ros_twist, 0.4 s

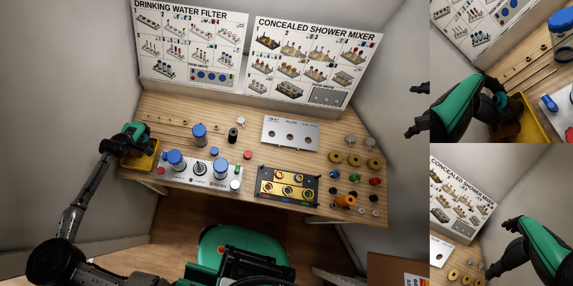R 585 -208 465, 21 0 -98, 98 0 21, 96, tips 15 -12 123, 21 106 124, 4 106 125, -13 107 122, -28 104 102. L 444 552 108, -1 2 -100, -100 -7 1, 29, tips 15 -23 124, 24 -67 125, 6 -68 126, -10 -42 56, -22 -42 51. Base. Camera 204 191 1023, 30 9 -95, 25 -97 -1

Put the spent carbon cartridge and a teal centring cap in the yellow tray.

right_twist: {linear: {x: 0.000, y: 0.000, z: 0.000}, angular: {x: 0.00, y: 0.00, z: 0.00}}
right_gripper: {position: 0.096}
right_thumb: {thumb_x: 0.000, thumb_y: 0.000, thumb_z: 0.000}
right_index: {index_x: 0.000, index_y: 0.000, index_z: 0.000}
right_middle: {middle_x: 0.000, middle_y: 0.000, middle_z: 0.000}
right_ring: {ring_x: 0.000, ring_y: 0.000, ring_z: 0.000}
right_little: {little_x: 0.000, little_y: 0.000, little_z: 0.000}
left_twist: {linear: {x: -0.001, y: -0.001, z: -0.032}, angular: {x: 0.00, y: 0.00, z: 0.00}}
left_gripper: {position: 0.015}
left_thumb: {thumb_x: 0.000, thumb_y: 0.000, thumb_z: 0.000}
left_index: {index_x: 0.000, index_y: 0.000, index_z: 0.000}
left_middle: {middle_x: 0.000, middle_y: 0.000, middle_z: 0.000}
left_ring: {ring_x: 0.000, ring_y: 0.000, ring_z: 0.000}
left_little: {little_x: 0.000, little_y: 0.000, little_z: 0.000}
cmd_vel: {linear: {x: 0.000, y: 0.000}, angular: {z: 0.000}}
